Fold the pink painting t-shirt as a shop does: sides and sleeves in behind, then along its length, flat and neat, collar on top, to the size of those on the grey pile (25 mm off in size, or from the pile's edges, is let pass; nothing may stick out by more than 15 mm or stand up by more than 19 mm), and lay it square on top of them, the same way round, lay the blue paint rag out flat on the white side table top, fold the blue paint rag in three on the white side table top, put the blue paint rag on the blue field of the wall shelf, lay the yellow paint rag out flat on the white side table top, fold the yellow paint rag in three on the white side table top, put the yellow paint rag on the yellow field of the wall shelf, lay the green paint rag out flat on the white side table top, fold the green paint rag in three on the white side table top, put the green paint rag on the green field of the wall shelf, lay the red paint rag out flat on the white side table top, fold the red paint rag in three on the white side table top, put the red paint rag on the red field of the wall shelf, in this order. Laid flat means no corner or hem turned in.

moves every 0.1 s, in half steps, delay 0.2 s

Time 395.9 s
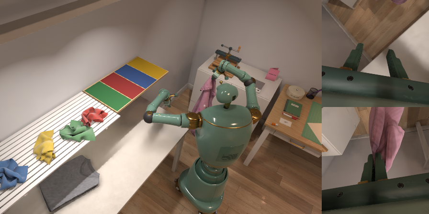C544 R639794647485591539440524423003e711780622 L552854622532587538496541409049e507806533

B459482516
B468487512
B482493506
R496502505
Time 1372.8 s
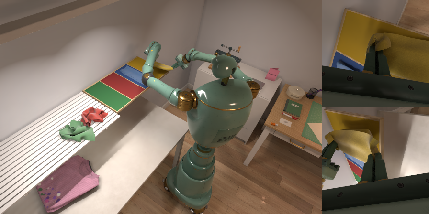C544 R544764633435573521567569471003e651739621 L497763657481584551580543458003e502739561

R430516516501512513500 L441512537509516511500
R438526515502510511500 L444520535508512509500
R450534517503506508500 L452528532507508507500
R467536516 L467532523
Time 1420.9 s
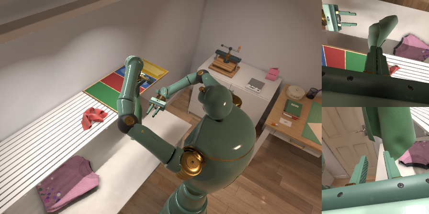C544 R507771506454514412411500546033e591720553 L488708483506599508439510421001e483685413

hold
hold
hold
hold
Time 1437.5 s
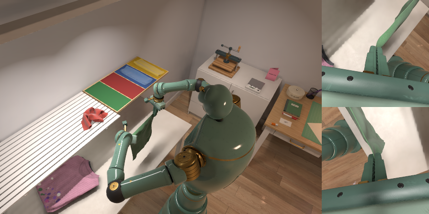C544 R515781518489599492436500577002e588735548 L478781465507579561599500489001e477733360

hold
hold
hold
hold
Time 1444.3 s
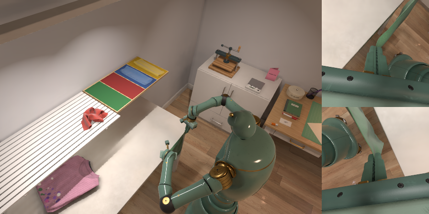C544 R581842533489599491436500577002e650787572 L543841480507579561599500488001e537798374

hold
hold
hold
hold
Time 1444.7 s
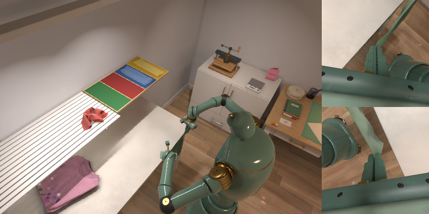C544 R581842533489599492437499577002e650788573 L544841480507579561599501488001e537800374

R502500499
hold
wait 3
R497508502 L498508504
R493518504 L493518507500498500500
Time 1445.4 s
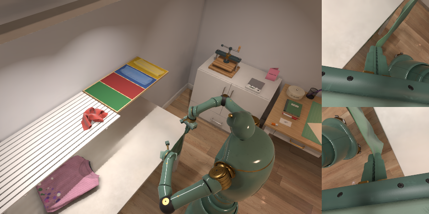C544 R581842533489599492437499577002e650788573 L543842480507579561599500488001e537800374

R489530509 L487530513
R484540512 L483540515500498500500
R481546514 L481546514500496500500
R481544514500498500500 L479546511
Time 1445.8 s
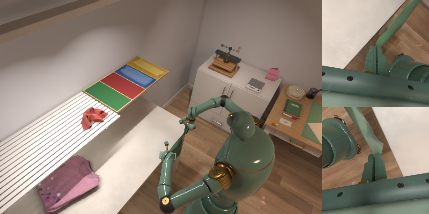C544 R579847535489599492436500577002e648792572 L541847482506579561599500489001e537803377

R481542514 L480542513500496500500
R479542515500500500500 L478542514
R479538515500502500500 L474538519498494501500
R478534518502504499500 L469536522494492501500
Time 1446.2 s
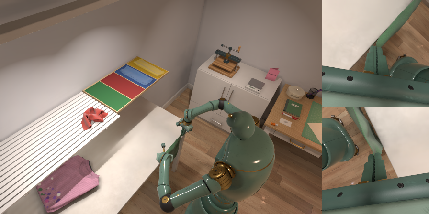C544 R574857538490599491436500577002e646798569 L537857485505579561600500492001e538808380

R478528518502504499500 L468530527491490501500
R476524518503506498500 L464524529489488502500
R476522518503508498500 L463520528488486500500
R477520517503508498500 L465520524488486500500
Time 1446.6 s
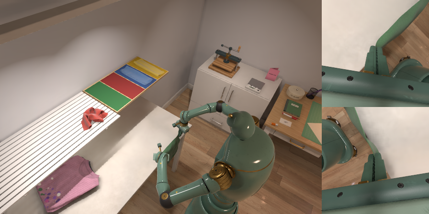C544 R569865542491599492438501579002e642801566 L530864490502582557600500497001e538811389

R482516513503506498500 L472516520491490501500
R487512510503504498500 L481510514494494501500
L492504505496496500500
L498500501
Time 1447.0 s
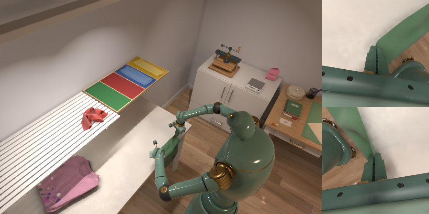C544 R565868545493600494442501581002e638802564 L523868495497586551600500505001e537812396

hold
hold
R500500500
hold
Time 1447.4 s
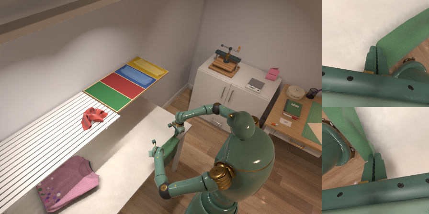C544 R564869546493600495443500582002e637802563 L522869496496587549600500507001e537812399

hold
hold
hold
B502500500
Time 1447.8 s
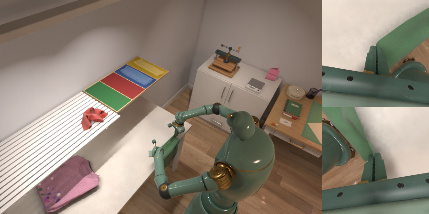C544 R564869546493600495443500582002e637802563 L522869496496587550600500507001e537812399

B505500500
B507500500
B509500500
B511500500
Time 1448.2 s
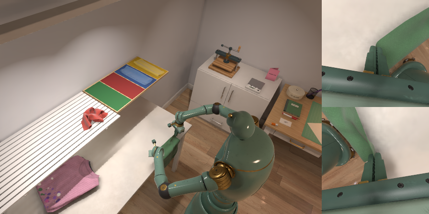C544 R563869546493600495443500582002e636802564 L521869497496587550600500507001e535812400

B512500500
B514500500
B516500500
B518500500
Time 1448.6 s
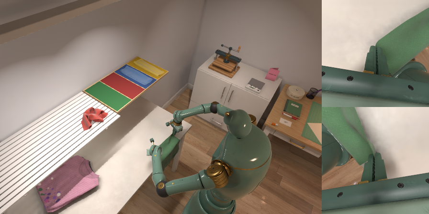C544 R559869549493600495443500582002e631802567 L517869500496587550600500507001e531812403

B520500500
B521500500
B522500500
B523500499
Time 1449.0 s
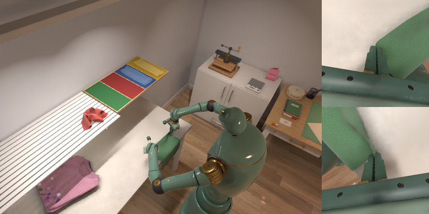C544 R553869553493600495443500582002e626802571 L511869504496587550600500507001e526812406

B524500499
B524500500
B525500500
B526500500
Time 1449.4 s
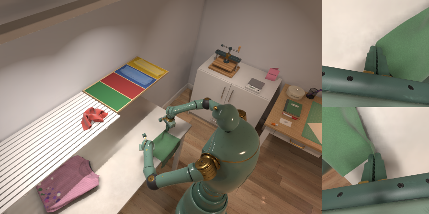C544 R545869559493600495443500582002e618802576 L503869510496587550600500507001e518812412

B525500500
B525500500
B525500500
B524500500
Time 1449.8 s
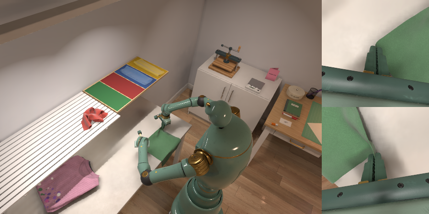C544 R536870566493600495443500582002e609802583 L494869516497587550600500507001e509812419

B524500500
B524500500
B522500500
B521500499
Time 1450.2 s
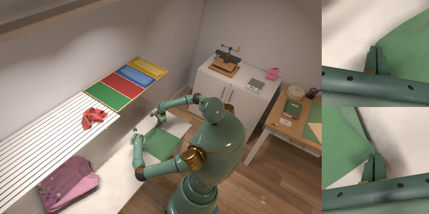C544 R527869572493600495443500582002e601802589 L485869522496587550600500507001e500812425

B520500499
B518500500
B516500500
B515500500
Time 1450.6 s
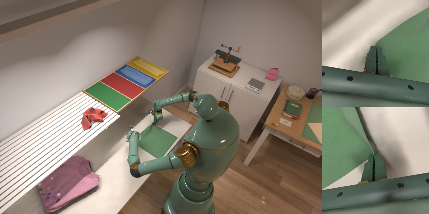C544 R520869578493600495443500582002e593802595 L478869528497587550600500507001e492812431

B513500500
B511500500
B509500500
B507500500
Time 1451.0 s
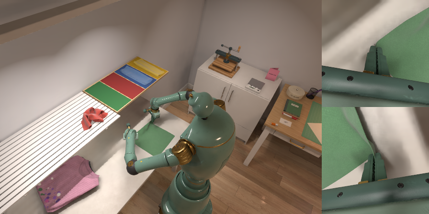C544 R514869582493600495443500582002e587802599 L472869532497587550600500507001e486812435

B505500500
B503500500
hold
hold
